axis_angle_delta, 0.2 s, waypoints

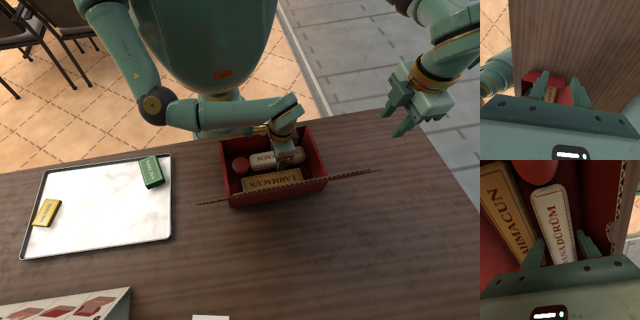R 407 84 827, 0 0 -100, -99 13 0, 63. L 521 285 1041, -4 1 -100, 99 -14 -4, 43. Base. Camera 750 -112 1482, -49 11 -86, 31 95 -5

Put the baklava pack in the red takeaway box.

right position: -0.1 0.0 0.1; rotation: -0.02 0.05 -1.00 0.5; gripper: 5.9
left position: 0.0 0.0 0.0
base: 0.0 0.0 0.0
